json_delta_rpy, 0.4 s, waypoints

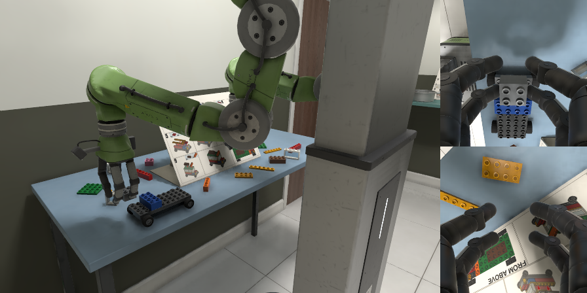R 349 -124 107, 0 1 -100, 58 82 0, 34, tips 18 -25 147, 18 25 147, -18 25 147, -18 -25 147. L 303 339 94, 0 1 -100, 100 -1 0, 22, tips 18 19 146, 18 -19 146, -18 -20 147, -18 20 147. Base. Camera -306 587 413, 69 -66 -31, -69 -72 0

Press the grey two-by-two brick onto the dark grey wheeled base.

{"right": {"position": {"x": 6.4, "y": -84.9, "z": -2.3}, "rotation": {"roll": -0.4, "pitch": -0.3, "yaw": -10.6}, "thumb": {"thumb_x": 0.0, "thumb_y": 0.1, "thumb_z": 0.0}, "index": {"index_x": 0.0, "index_y": -0.2, "index_z": 0.0}, "middle": {"middle_x": 0.0, "middle_y": -0.2, "middle_z": 0.0}, "ring": {"ring_x": 0.0, "ring_y": 0.2, "ring_z": 0.0}}, "left": {"position": {"x": -2.2, "y": -29.0, "z": -21.9}, "rotation": {"roll": -0.4, "pitch": -0.1, "yaw": 0.0}, "thumb": {"thumb_x": 0.0, "thumb_y": 0.1, "thumb_z": 0.0}, "index": {"index_x": 0.0, "index_y": -0.2, "index_z": 0.1}, "middle": {"middle_x": 0.0, "middle_y": 36.0, "middle_z": -18.9}, "ring": {"ring_x": 0.0, "ring_y": -35.9, "ring_z": -18.9}}, "base": {"forward": -0.1, "left": 0.2, "turn_left": 0.0}}
